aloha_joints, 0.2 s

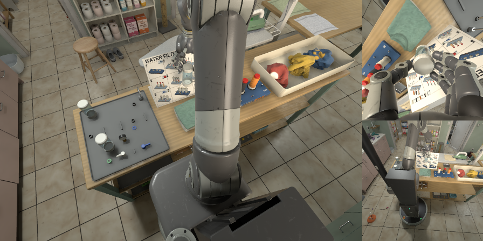R joints 19 27 -2 97 -17 65 -81, 582 -197 291, 0 0 -100, 74 67 0, 54, tips 0 -37 176, 30 32 178, 0 41 178, -30 32 178. Torso joints 902. Base. Head -26 60. Camera 0 127 895, 45 -22 -87, -44 -90 0
[0.330, 0.465, -0.037, 1.701, -0.292, 1.137, -1.421, 0.36, 0.000, -0.037, 0.176, 0.030, 0.032, 0.178, 0.000, 0.041, 0.178, -0.030, 0.032, 0.178, 0.902, 0.000, 0.000, 0.000, -0.454, 1.046]

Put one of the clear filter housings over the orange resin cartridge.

[0.441, 0.491, -0.033, 1.663, -0.302, 1.153, -1.626, 0.26, 0.000, -0.032, 0.175, 0.030, 0.032, 0.178, 0.000, 0.034, 0.177, -0.030, 0.032, 0.178, 0.902, 0.000, 0.000, 0.000, -0.453, 1.046]
